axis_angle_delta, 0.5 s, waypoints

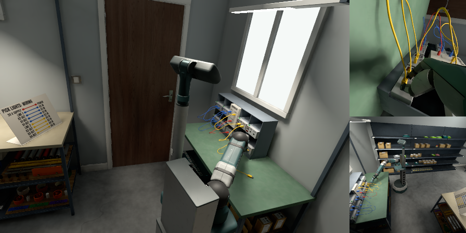R 757 418 75, 83 -14 -53, 15 99 -3, 1, tips 17 38 124, 16 61 126, 6 45 63. Base. Camera -440 -445 918, 45 79 -41, 89 -45 10

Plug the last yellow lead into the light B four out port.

position: 1.2 -0.1 0.1; rotation: 0.19 -0.63 -0.76 0.3; gripper: 0.0; thumb: 0.4 3.6 -2.0; index: 0.7 -3.7 -2.1; middle: 0.0 0.0 0.0
base: 0.0 0.0 0.0
